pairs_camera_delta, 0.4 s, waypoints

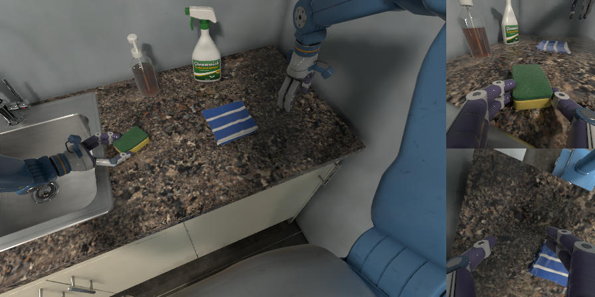R 214 -152 707, 6 61 79, -69 60 -41, 83, tips 0 -50 146, 12 49 147, -12 49 147. L -327 -15 744, 67 -36 65, 69 63 -35, 53, tips 0 54 145, 12 -16 147, -12 -17 148. Camera 631, 1 -57 -82

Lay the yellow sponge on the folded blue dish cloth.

R: position x=+0 y=+0 z=+0 grip=+1 index index_x=+0 index_y=+0 index_z=+0 middle middle_x=+0 middle_y=-1 middle_z=+0 | L: position x=+35 y=-35 z=-32 rotation rx=-0.1 ry=+0.9 rz=+1.2 grip=-19 thumb thumb_x=+0 thumb_y=-2 thumb_z=+0 index index_x=+0 index_y=+8 index_z=-1 middle middle_x=+0 middle_y=+8 middle_z=-1
